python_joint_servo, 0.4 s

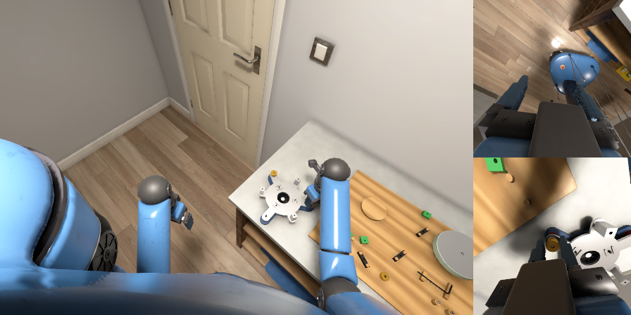R joints -10 10 95 0 -105 147, 491 -144 60, 0 0 -100, -68 73 0, 32. L joints 21 -23 137 0 -114 -21, 264 287 110, 0 0 -100, 0 -100 0, 94. Torso joints 783. Base. Camera 97 22 836, 53 17 -83, 31 -95 0
right.servo_j([-0.173, 0.183, 1.650, -0.001, -1.837, 2.560])
right.gripper.move(0.032)
left.servo_j([0.369, -0.405, 2.392, -0.002, -1.986, -0.370])
left.gripper.move(0.094)
torso.move(0.783)
base.move(0.000, 0.000, 0.000)

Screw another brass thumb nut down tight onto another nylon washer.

right.servo_j([-0.175, 0.182, 1.650, -0.004, -1.833, 1.619])
